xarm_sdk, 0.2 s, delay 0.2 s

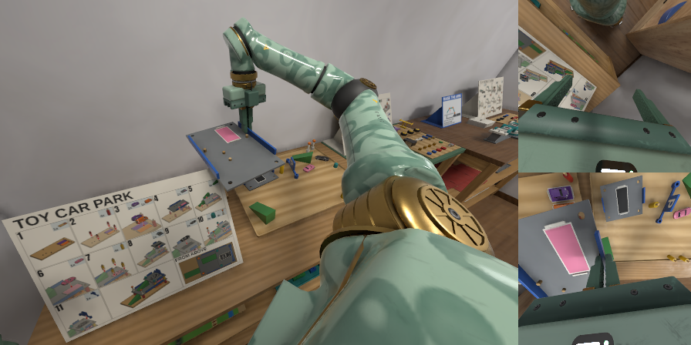R 470 -454 319, 0 -1 -100, -32 -95 1, 6. L 387 138 263, -1 -1 -100, -1 100 -1, 110. Base. Head -54 39. Camera 142 -69 543, 46 -63 -62, -81 -59 0
right.set_servo_cartesian([469.8, -453.9, 318.6, 179.3, -0.5, -18.7])
right.set_gripper_position(43)
left.set_servo_cartesian([386.6, 138.3, 263.2, -179.7, -0.3, -179.5])
left.set_gripper_position(850)
base.move(0.0, 0.0, 0.0)
head.move(-53.9, 38.5)

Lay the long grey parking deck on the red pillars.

right.set_servo_cartesian([492.0, -428.8, 322.4, 179.1, -0.5, -35.8])
right.set_gripper_position(4)
left.set_servo_cartesian([386.6, 138.2, 263.1, -179.7, -0.4, -179.5])
base.move(0.1, 0.1, 0.0)
